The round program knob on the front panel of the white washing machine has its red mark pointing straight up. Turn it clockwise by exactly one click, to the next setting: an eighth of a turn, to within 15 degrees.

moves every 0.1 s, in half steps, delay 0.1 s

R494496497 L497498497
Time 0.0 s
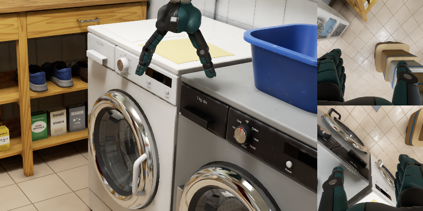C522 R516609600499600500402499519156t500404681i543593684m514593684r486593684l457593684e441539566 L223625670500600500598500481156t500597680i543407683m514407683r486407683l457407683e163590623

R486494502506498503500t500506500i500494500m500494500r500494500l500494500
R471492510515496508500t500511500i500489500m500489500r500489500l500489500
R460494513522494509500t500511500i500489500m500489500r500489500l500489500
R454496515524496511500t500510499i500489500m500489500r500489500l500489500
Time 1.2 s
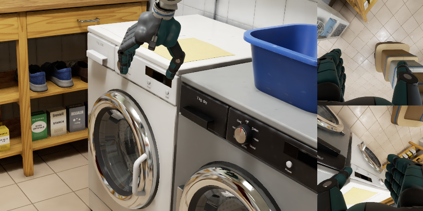C522 R496614615481589541404475511099t500433681i543558683m514558683r486558683l457558683e437517566 L223625670500600499598500481156t500597680i543407683m514407683r486407683l457407683e163590623

R447534555539510510500t500511500i500489500m500489500r500489500l500489500e502550432 L497496497
R446536559538512508500t500511500i500495500m500495500r500495500l500495500
R446536559537512504500t500511500i500496500m500496500r500496500l500496500
R446530556538512500500t500504500
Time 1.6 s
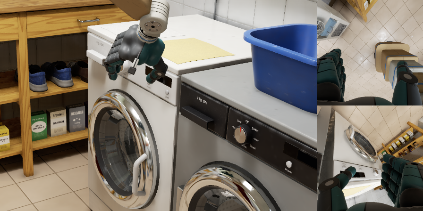C522 R484623630480571568407465510075t500446681i543547684m514547684r486547684l457547684e437528552 L223625670500600500598500481156t500597680i543407683m514407683r486407683l457407683e163590624

R447524549537514498500t500501500
R450520544537518496500t500504500
R452516542534518493500t500507499i500497500m500497500r500497500l500497500
R456512541531520493500t500501500i500499500m500499500r500499500l500499500
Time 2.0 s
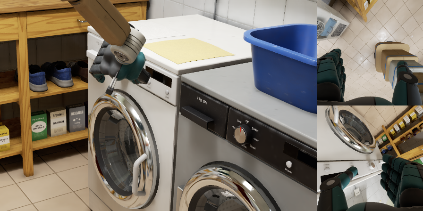C522 R475628640490553584407464512071t500449681i543545684m514545684r486545684l457545684e436535545 L223625670500600500598500481156t500597680i543407683m514407683r486407683l457407683e163590624

R459510541530522491500t500502500
R460510540531524490500i500501500m500501500r500501500l500501500
R462512541530524491500
R465514544527526494500
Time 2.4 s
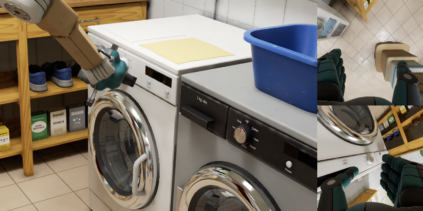C522 R468631649509532594408467520067t500451681i543545684m514545684r486545684l457545684e431551534 L223625670500600500598500481156t500597680i543407683m514407683r486407683l457407683e163590624

R466516548526528495500
R466516554526528495500
R468514560524528497500
R474512563523530498500
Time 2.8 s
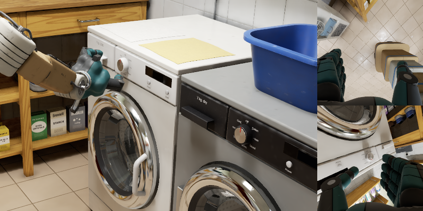C522 R462635660531513594412465533067t500452681i543545684m514545684r486545684l457545684e419580530 L223625670500600500598500481156t500597680i543407683m514407683r486407683l457407683e163590624

R480512563521532499500
R488508563518534499500
R495504562514534500500
R499504558511536500500
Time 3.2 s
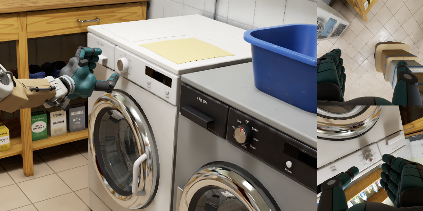C522 R460638675556498583424459551067t500452681i543545684m514545684r486545684l457545684e399611545 L223625670500600500598500481156t500597680i543407683m514407683r486407683l457407683e163590624

R503504552508538500500
R501502545501536501500
R500502538499530501500
R499502531498524504500
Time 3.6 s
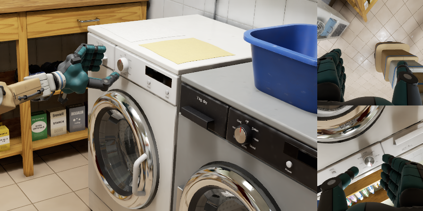C522 R461640684574497567438457566067t500452681i543545684m514545684r486545684l457545684e391621560 L223625670500600500598500481156t500597680i543407683m514407683r486407683l457407683e163590624

R496500523498520504500
R495500515497514503500
R497500508499508501500
R498498504
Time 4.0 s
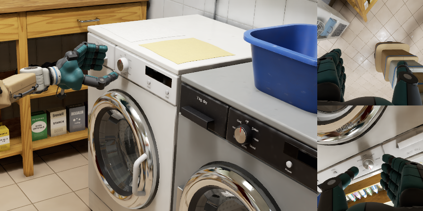C522 R460641689582500557449457574067t500452681i543545684m514545684r486545684l457545684e385625571 L223625670500600500598500481156t500597680i543407683m514407683r486407683l457407683e163590624

hold
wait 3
R500496497
R502494496
hold
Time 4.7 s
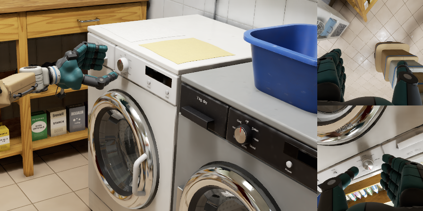C522 R460641689583500556449457575067t500452681i543545684m514545684r486545684l457545684e385625573 L223625670500600499598500481156t500597680i543407683m514407683r486407683l457407683e163590624

hold
hold
R513498502
R525500507499500501500
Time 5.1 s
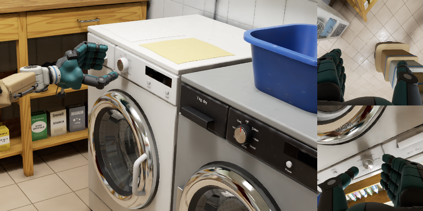C522 R460641689583500556449457575067t500452681i543545684m514545684r486545684l457545684e385625572 L223625670500600500598500481156t500597680i543407683m514407683r486407683l457407683e163590624

R534500510
R536498513
R531498512
R524498511t500503500i500497500m500497500r500497500l500497500
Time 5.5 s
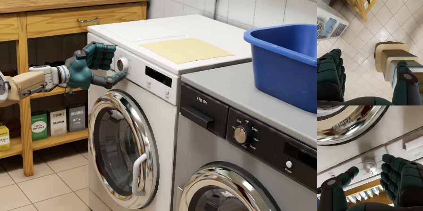C522 R468641692583500556449457575067t500452681i543545684m514545684r486545684l457545684e390623576 L223625670500600500598500481156t500597680i543407683m514407683r486407683l457407683e163590624

R515498508t500505500i500495500m500495500r500495500l500495500
R508498506t500508500i500492500m500492500r500492500l500492500
R506496503t500512500i500488500m500488500r500488500l500488500
Rt500512500i500489500m500489500r500489500l500489500
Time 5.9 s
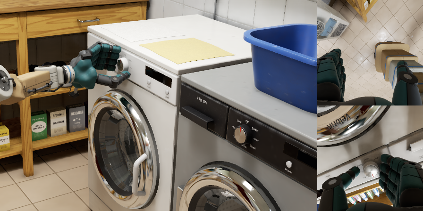C522 R471641694583500556449457575057t500456681i543539684m514539684r486539684l457539684e392622579 L223625670500600500598500481156t500597680i543407683m514407683r486407683l457407683e163590624

R501496499t500506498i500498499m500498499r500498499l500498499
Rt500511497i500497499m500497499r500497499l500497499
Rt500513496i500496498m500496498r500496498l500496498
Rt500515496i500494499m500493499r500493499l500494499
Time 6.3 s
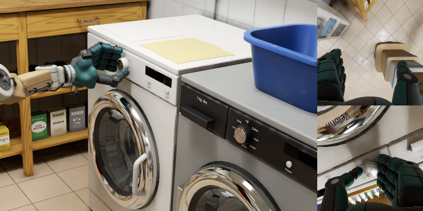C522 R472641694583500556449457575042t500465679i543533683m514533683r486533683l457533683e393622579 L223625670500600499598500481156t500597680i543407683m514407683r486407683l457407683e163590624

Rt500514496i500494499m500493499r500493499l500494499
Rt500515496i500492499m500491499r500491499l500492499
R496496498m500491498r500491498
hold
Rt500514496m500493498r500493498
hold
Rt500513497i500494499l500494499
Rt500512497
R497496497511502509500
R497496497530502521500m500494499r500494499
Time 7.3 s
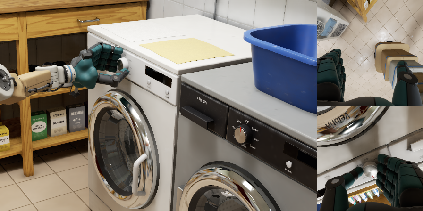C522 R471641694583500556450456574040t500466680i543531683m514531683r486531683l457531683e393622579 L223625670500600500598500481156t500597680i543407683m514407683r486407683l457407683e163590624

R497496497550500533500t500512497i500495499l500495499
R497496497564500545500
R497496497565502546500
R497496497557502540500t500511498
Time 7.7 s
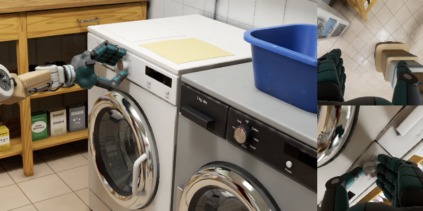C522 R471641694583501556467419549040t500466680i543531683m514531683r486531683l457531683e393622579 L223625670500600499598500481156t500597680i543407683m514407683r486407683l457407683e163590624

R497496497540500528500
hold
R499498496504502502500
Rt500511497m500495499r500495499
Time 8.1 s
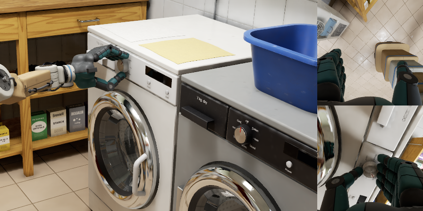C522 R471641694583501556481406528040t500465680i543531683m514531683r486531683l457531683e393622579 L223625670500600500598500481156t500597680i543407683m514407683r486407683l457407683e163590624

R499496496500500500500i500496499l500496499
Rt500505498i500498499m500498499r500498499l500498499
R497496494t500501500i500499500m500499500r500499500l500499500
R495496494t500499500i500501500m500501500r500501500l500501500
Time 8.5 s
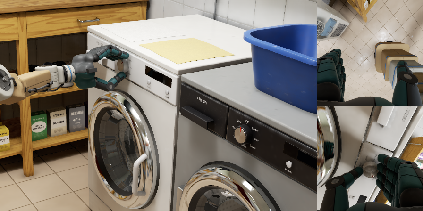C522 R471641694583500556481406528041t500465680i543532683m514532683r486532683l457531683e393622579 L223625670500600499598500481156t500597680i543407683m514407683r486407683l457407683e163590624

R492498491t500499500i500502500m500502500r500502500l500502500
R481498485i500501500m500501500r500501500l500501500
R467496476t500499500i500501500m500501500r500501500l500501500
R452496466t500493500i500507500m500507500r500507500l500507500
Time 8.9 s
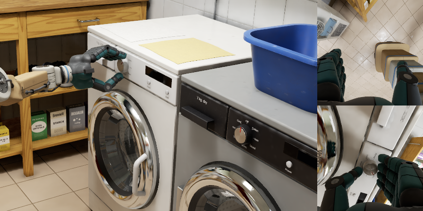C522 R468641692583501556481406528043t500464680i543533684m514533684r486533684l457533684e391622577 L223625670500600499598500481156t500597680i543407683m514407683r486407683l457407683e163590624

R436496455t500487500i500513500m500513500r500513500l500513500
R432496454t500482500i500517500m500517500r500517500l500517500
R438496457t500480500i500518500m500518500r500518500l500518500
R452496466t500481500i500517500m500517500r500517500l500517500
